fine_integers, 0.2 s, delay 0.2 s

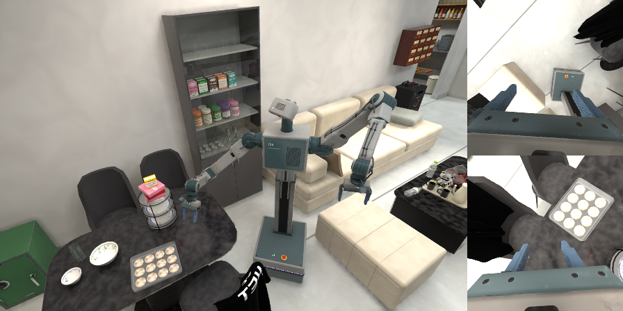R 602 -505 1072, 45 -4 -89, -13 -99 -2, 62. L 450 378 1265, 0 0 -100, 0 -100 0, 110. Camera 1448 114 2162, -79 -28 -55, -28 96 -8
60213,-50489,107244,30358,-2014,7218,6192,45041,37757,126514,-31392,-2,22,11000

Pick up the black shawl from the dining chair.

64264,-41455,101363,30506,1283,8446,5792,45064,37813,126482,-31405,-1,10,11000
